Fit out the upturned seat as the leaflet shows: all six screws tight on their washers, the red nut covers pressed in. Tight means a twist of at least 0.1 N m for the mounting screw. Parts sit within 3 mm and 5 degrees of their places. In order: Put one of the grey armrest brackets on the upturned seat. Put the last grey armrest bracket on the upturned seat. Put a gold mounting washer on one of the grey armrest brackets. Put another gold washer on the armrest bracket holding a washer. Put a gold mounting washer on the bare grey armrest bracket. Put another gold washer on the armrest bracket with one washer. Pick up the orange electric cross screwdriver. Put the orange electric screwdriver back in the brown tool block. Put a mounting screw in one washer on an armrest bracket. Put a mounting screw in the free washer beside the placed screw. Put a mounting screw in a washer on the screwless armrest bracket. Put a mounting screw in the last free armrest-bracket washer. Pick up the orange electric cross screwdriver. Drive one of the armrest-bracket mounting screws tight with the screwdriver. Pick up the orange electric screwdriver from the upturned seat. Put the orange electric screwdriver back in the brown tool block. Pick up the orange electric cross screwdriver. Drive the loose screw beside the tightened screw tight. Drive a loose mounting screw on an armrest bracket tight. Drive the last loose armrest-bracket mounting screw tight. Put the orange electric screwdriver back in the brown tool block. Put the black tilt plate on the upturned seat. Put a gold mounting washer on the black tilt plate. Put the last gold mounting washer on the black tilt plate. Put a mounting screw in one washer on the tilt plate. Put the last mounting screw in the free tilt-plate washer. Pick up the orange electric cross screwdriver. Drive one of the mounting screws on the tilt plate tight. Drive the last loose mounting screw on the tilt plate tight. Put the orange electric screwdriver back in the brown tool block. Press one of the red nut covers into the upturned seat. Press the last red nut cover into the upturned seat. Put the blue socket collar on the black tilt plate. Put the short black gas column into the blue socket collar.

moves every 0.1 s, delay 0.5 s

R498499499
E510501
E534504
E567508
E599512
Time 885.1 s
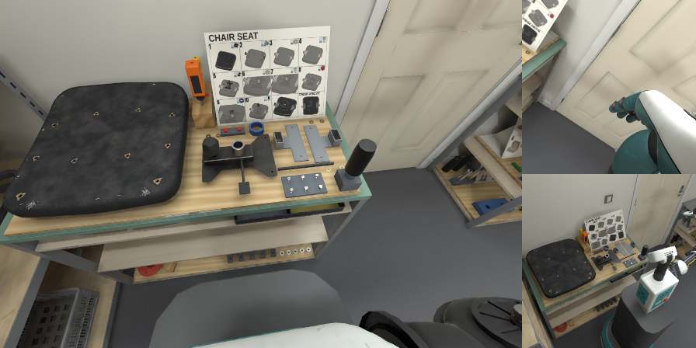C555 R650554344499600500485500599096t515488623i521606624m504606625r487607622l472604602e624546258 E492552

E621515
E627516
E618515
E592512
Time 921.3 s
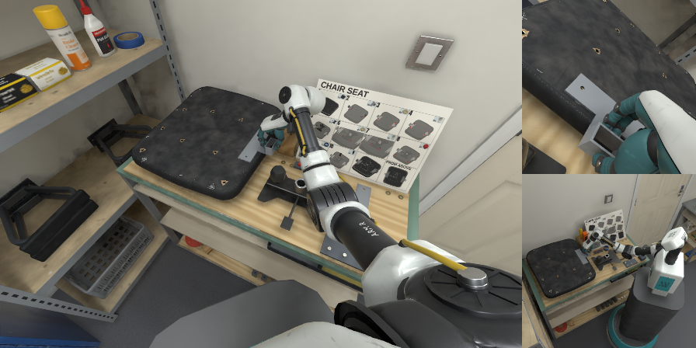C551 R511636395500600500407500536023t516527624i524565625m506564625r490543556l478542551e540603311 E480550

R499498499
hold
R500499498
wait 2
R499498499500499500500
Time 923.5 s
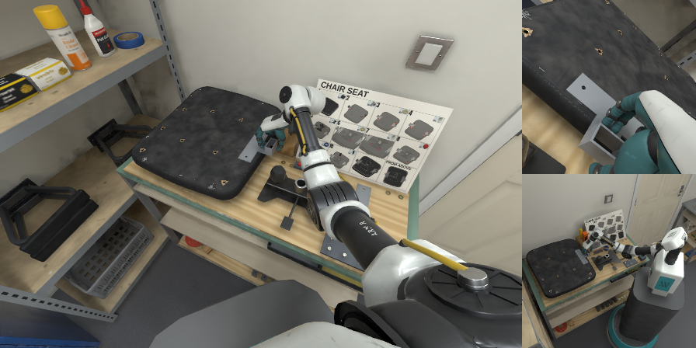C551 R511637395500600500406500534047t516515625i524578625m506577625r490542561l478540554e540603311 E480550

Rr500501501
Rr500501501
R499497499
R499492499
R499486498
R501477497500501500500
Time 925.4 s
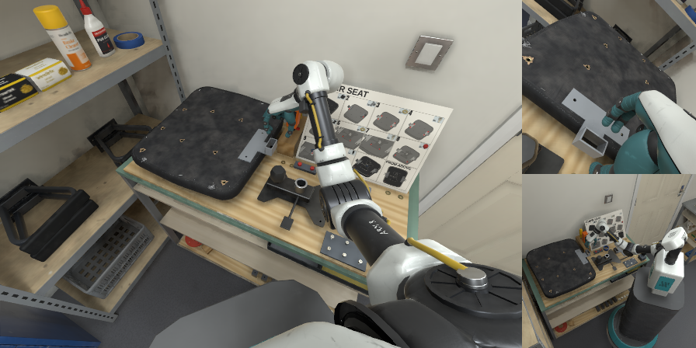C551 R516616390500600500408500540047t515516625i524578626m506578625r490540566l479539560e546602311 E480550

B515522476
B522532464
B528540454
B533546448
B536550444
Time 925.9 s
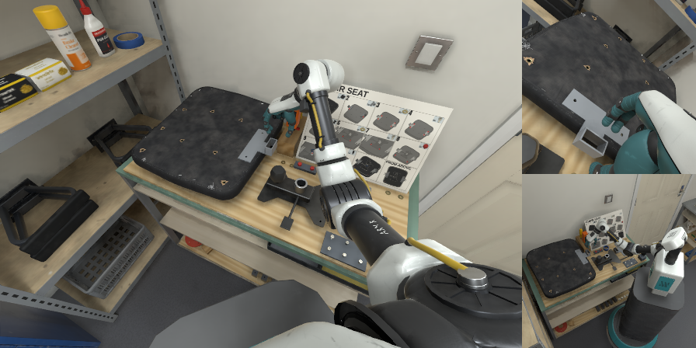C551 R517615390500600499408500540047t515516625i524578626m506578625r490540566l479539560e546602312 E480550

B536550443
B533546447
B529541453
B524534461
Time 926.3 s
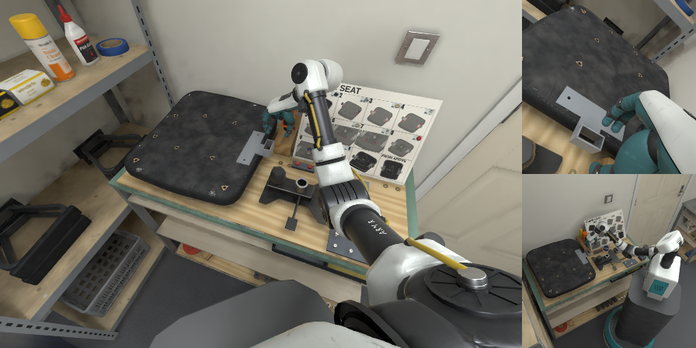C551 R512619391500600500409500541047t515516625i524578626m506578625r490540566l479539560e541606313 E480550

B517524472
B509513485
hold
hold
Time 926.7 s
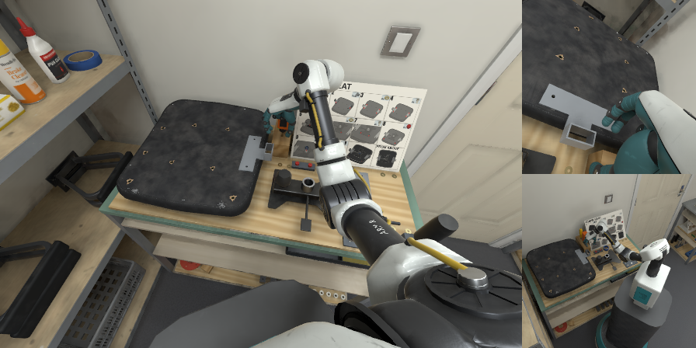C551 R516619392500600499408500540047t515516625i524578626m506578625r490540566l479539560e547605313 E480550

hold
hold
hold
hold
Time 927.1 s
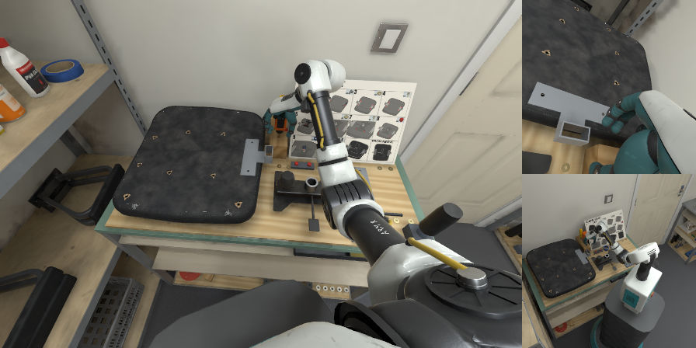C551 R521620390500600499408500538047t515516625i524578626m506578625r490540566l479539560e554607312 E480550

hold
hold
hold
hold
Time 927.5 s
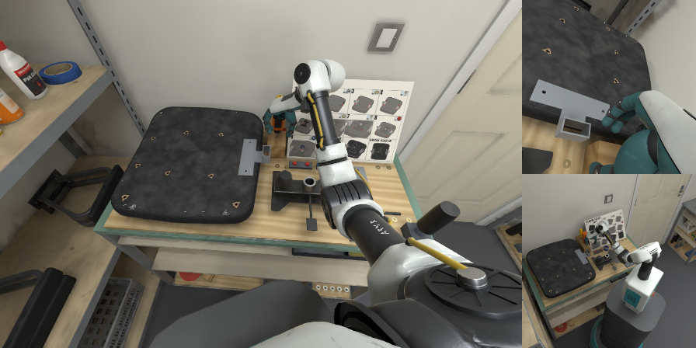C552 R516623389500600499408500538047t515516625i524578626m506578625r490540566l479539560e546609311 E480550

hold
R506499496500499500500t500496500i500504500m500504500
R516500494500498500500
R528502491500497500500
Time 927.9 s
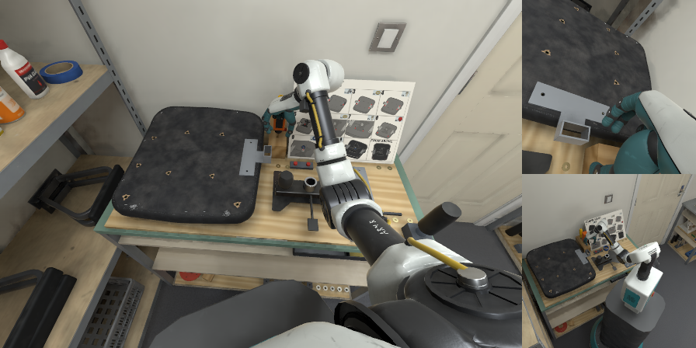C551 R520620390500600499408500538047t515516625i524578626m506578625r490540566l479539560e551607312 E480550

R536503488500496500500
R542505486500495500500
R544506485500494500500
R543506485500494500500
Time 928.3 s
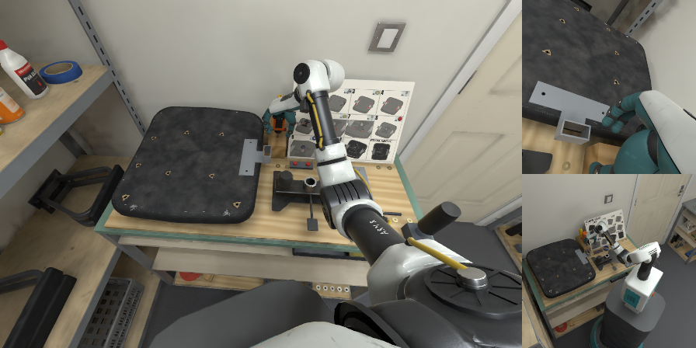C552 R516623389500600499407500538048t515516625i524579626m506579625r490540566l479539560e548609311 E480550

R541505485500495500500
R541506485500495500500
R542506486500495500500
R543507486500495500500
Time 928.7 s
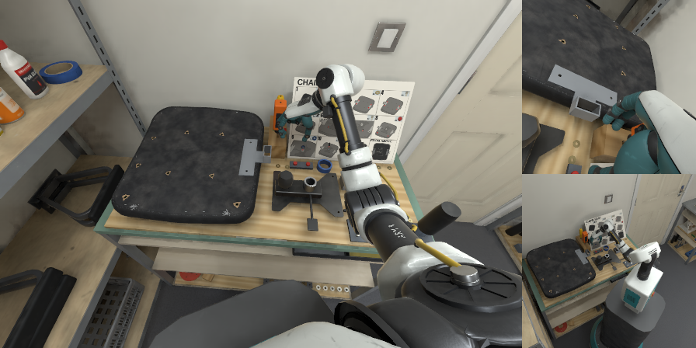C552 R530625385500600500406500533054t515512624i524582625m506582625r490540566l479539560e563609307 E480550

R542507487500495500500
R540512487500494500500
R536518488500494500500
R530526489499494500500
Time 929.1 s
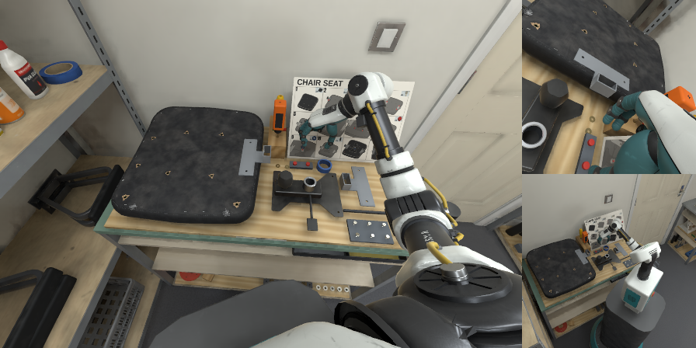C552 R547628379500600500403500525054t515512624i524582625m506582625r490540566l479539560e581605301 E480550

R523531491500495500500
R516532493500496500500
R511529494500497500500
R507522495500497500500
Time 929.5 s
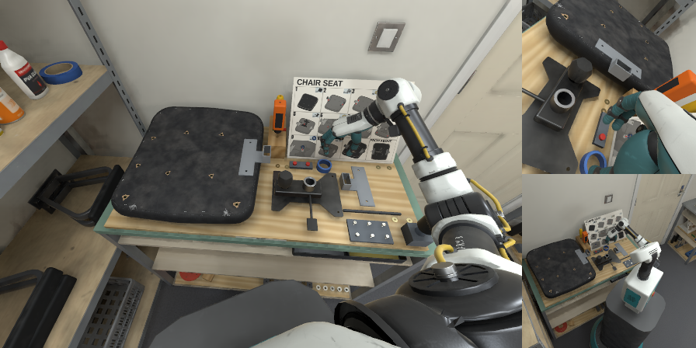C552 R565632374500600500402500518054t515512624i524582625m506582625r490540566l479539560e595597294 E480550

R505516496
R502508498500499499500
hold
hold
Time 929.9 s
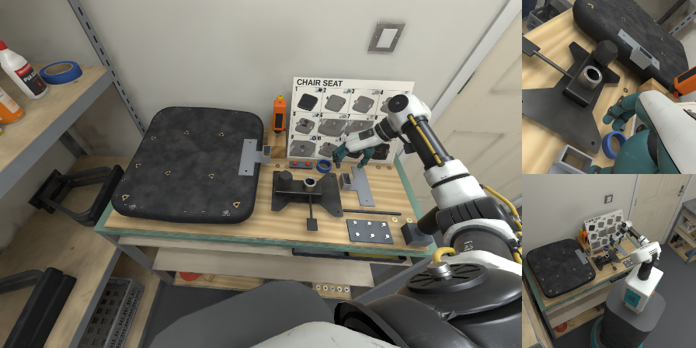C552 R575644371500600500401500511054t515512624i524582625m506582625r490540566l479539560e598598291 E480550

hold
hold
hold
hold
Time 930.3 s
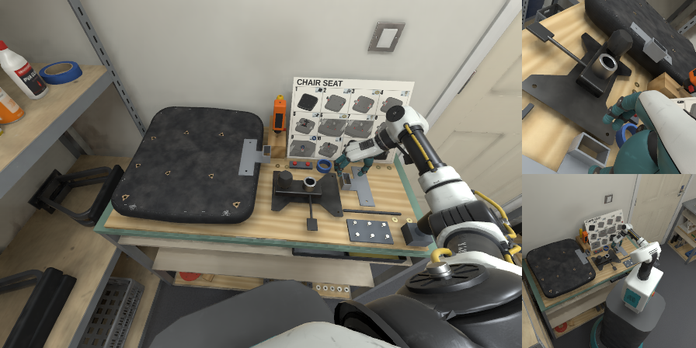C552 R578652369499600500400499508054t515512624i524582625m506582625r490540566l479539560e596600291 E480550

hold
R499499499t500504500i500498500m500499500
R499501499t500515498i499493499m500494499r500500498l500501498
R499503499t500506500i500497500m500498500r500500499l500501500
R500504499t499500500r500500501
R500505499t500494501i500500501m500499501r500500501l500500501
R499505499i500499500
R499504499
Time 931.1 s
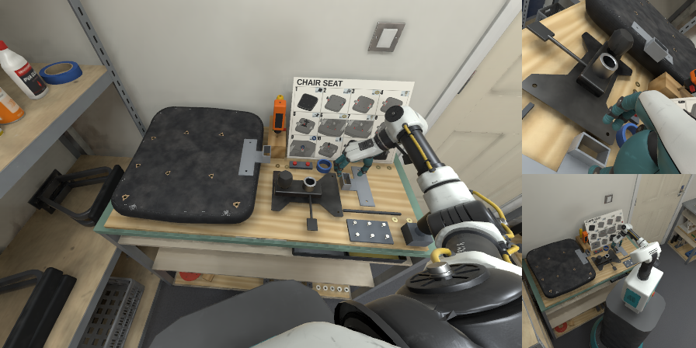C552 R578652370500600500400500508054t515513625i524582626m506582625r490540566l479539560e595600291 E480550

R499504499
R499504499
R499504499
R499504498
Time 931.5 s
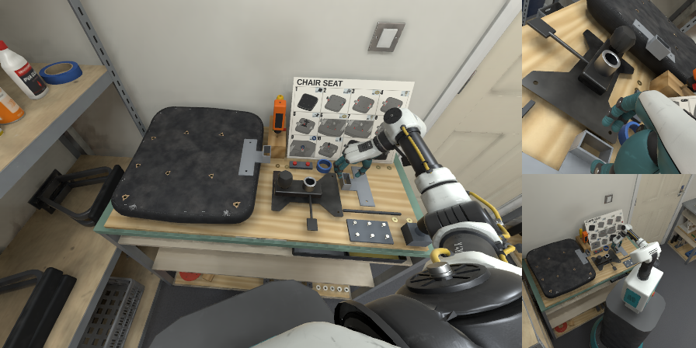C552 R578654370500600500400500508046t515518624i524578626m506579625r490540566l479540559e594601292 E480550

R499504498
R499504498
R499504499
R499504499
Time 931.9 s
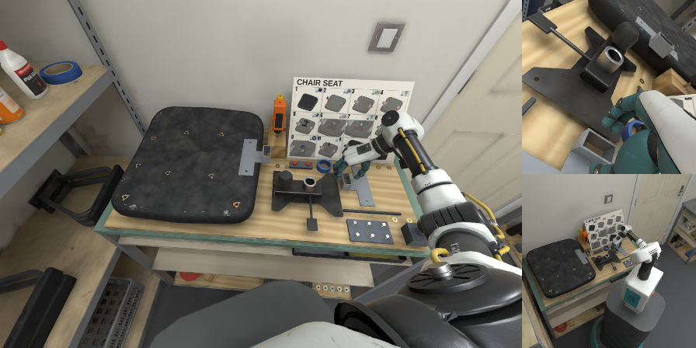C552 R578657370500600500400500508046t515516625i523577625m506577626r490540566l479539559e593602292 E480550

R500503499
hold
hold
R499498499
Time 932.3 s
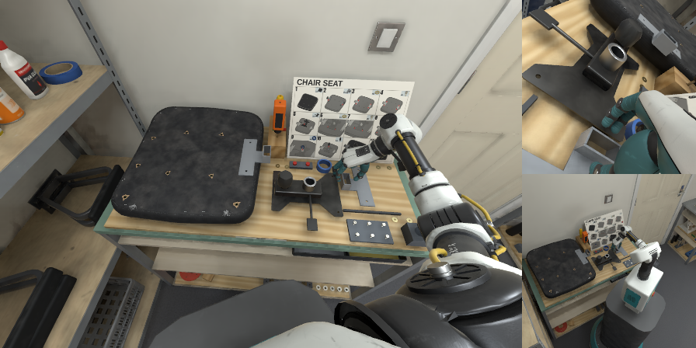C552 R578659370500600499400500508046t515516625i523577625m506577626r490540566l479539559e592603292 E480550

hold
Rt500506500i500494500m500494500
Rt500512500i500488500m500488500
Rt500512500i500488500m501488500
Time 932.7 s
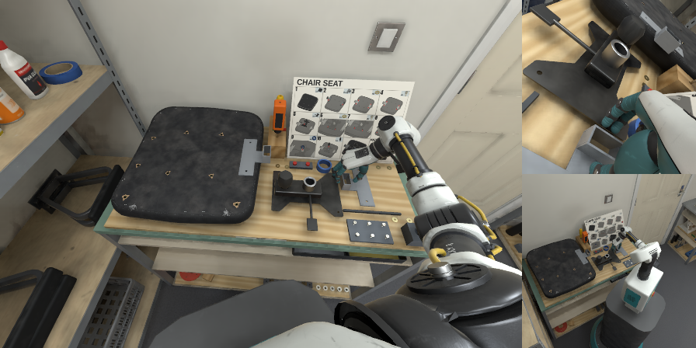C552 R578661370500600500400500508046t515516625i523577625m506577626r490540566l479539559e591604292 E480550

Rm501495500
Rt500507498i500496499m500496498r500500499l500500499
Rt502520494i499491497m499491496r500500497l500500498
Rt503531487i498486494m499485493l501500497
Rt503531487i498485494r500500497
Rt503532487i498483495m499483493r500500497l501501498
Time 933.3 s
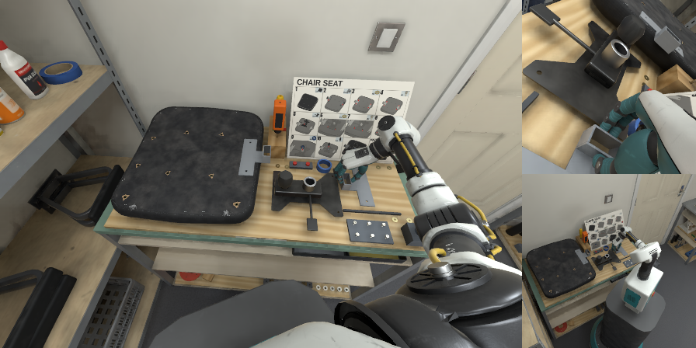C552 R578661370500600500400500508025t515526625i524567626m506567626r490540566l479539559e591604292 E480550

Rl501500498
Rr500500497l500500498
Rl500500498
Rt503530488i497484495m500485494r500501497l500500498
Rt503529489i497485495l500501498
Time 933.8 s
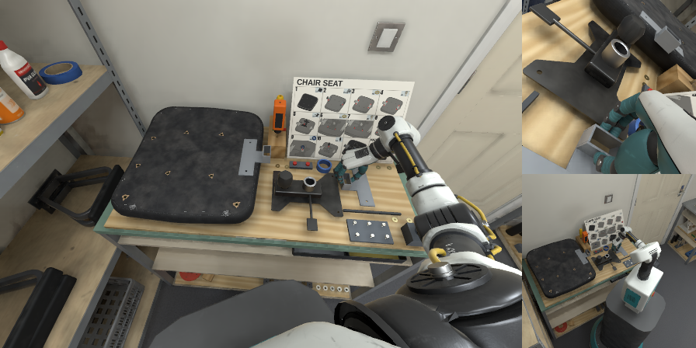C552 R578661370500600499400500508022t515529624i524566625m506566625r490540563l479539557e591604292 E480550

R500494498t503528489m500486494r500501498l500501498
R500489498t503527490i498486495r500501498
R500482498l500501499
R499475499
R500469499m499487495r499501499l500501499
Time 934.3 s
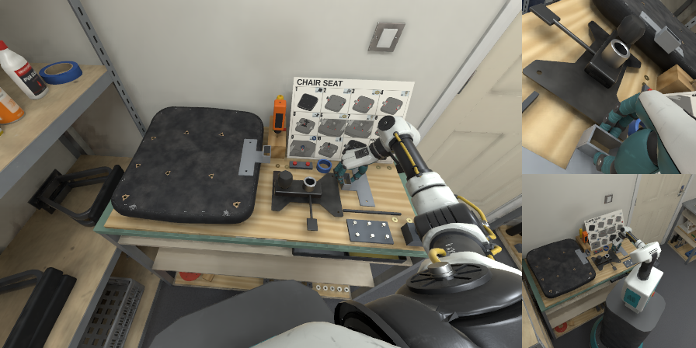C552 R578661370500600499400500508022t515528624i524565625m506565625r490541559l479540553e591604292 E480550

R500466499
R500465498
R499465498
R499465498
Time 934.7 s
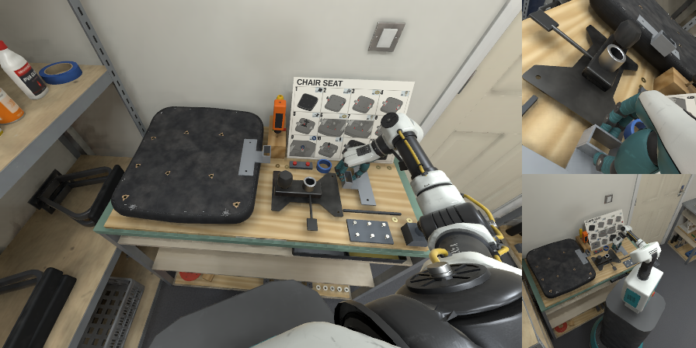C552 R578657369500600500400500508022t515528624i523565625m506565625r490542557l478541552e593603291 E480550

R499467498
R499469498t502528489r500501500
R498472499
R498477499
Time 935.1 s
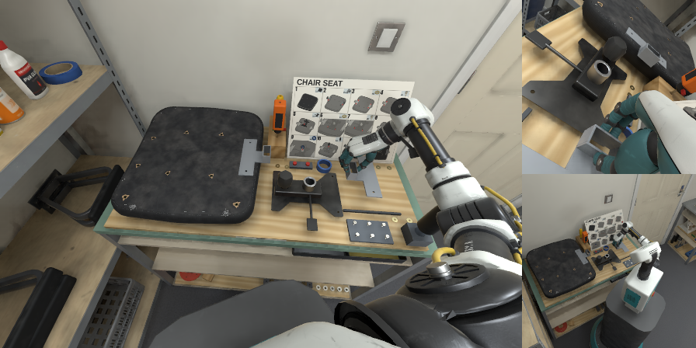C552 R578644369500600500400500508022t515528624i523565625m506565625r490542556l478542551e598597291 E480550

R498482499
R498488499
R499493499
hold
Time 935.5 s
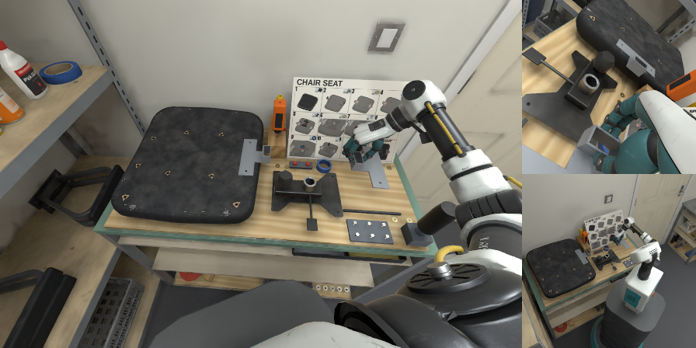C552 R578632369500600500400500508022t515528624i523565625m506565625r490543556l478542551e602591291 E480550

hold
hold
hold
B501503501
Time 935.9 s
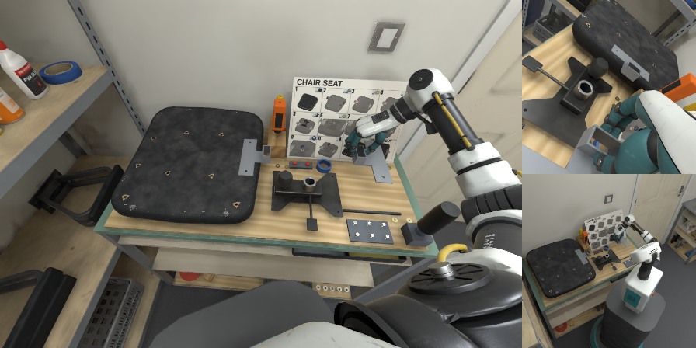C552 R577626369500600500400500508022t515528624i523565625m506565625r490543556l478542551e604588291 E480550

B504512505
B508524511
B511536516
B514546521
B517554524
B518558526
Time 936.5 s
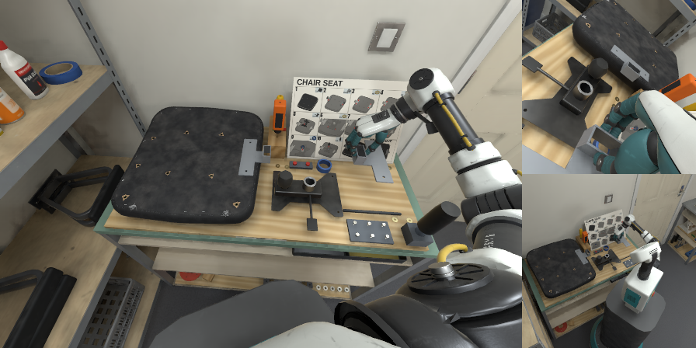C552 R577626369499600500400499508022t515528624i523565625m506565625r490543556l478542551e603588291 E480550

B518559526
B518557525
B516552523
B513544520
